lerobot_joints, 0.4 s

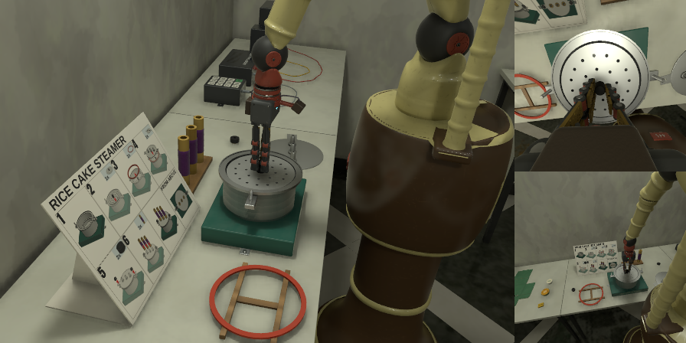R joints -28 12 37 111 0 20 28, 405 202 167, 0 0 -100, 1 -100 0, 20. Torso joints 335. Base. Camera 141 1211 760, 22 -83 -51, -95 -30 6
{"j1.pos": -28.2, "j2.pos": 11.8, "j3.pos": 36.9, "j4.pos": 111.5, "j5.pos": 0.2, "j6.pos": 19.7, "j7.pos": 27.5, "grip.pos": 15, "t1.pos": 334.7, "forward.pos": 0.0, "left.pos": 0.0, "turn_left.pos": 0.0}

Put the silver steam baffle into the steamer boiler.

{"j1.pos": -28.2, "j2.pos": 12.8, "j3.pos": 37.5, "j4.pos": 110.9, "j5.pos": 0.2, "j6.pos": 18.6, "j7.pos": 27.5, "grip.pos": 0, "t1.pos": 334.7, "forward.pos": 0.0, "left.pos": 0.0, "turn_left.pos": 0.0}
